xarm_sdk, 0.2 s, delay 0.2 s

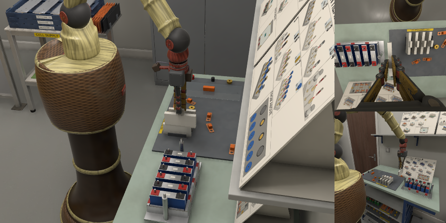R 512 -323 237, -1 1 -100, 6 100 1, 9. Base. Camera 706 -1544 1136, -16 79 -59, 99 16 -4
arm.set_servo_cartesian([512.4, -323.3, 237.0, 179.3, -0.5, 176.7])
arm.set_gripper_position(57)
base.move(0.0, 0.0, 0.0)

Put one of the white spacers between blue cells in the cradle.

arm.set_servo_cartesian([521.1, -424.9, 222.5, 179.9, -0.4, 176.7])
arm.set_gripper_position(2)
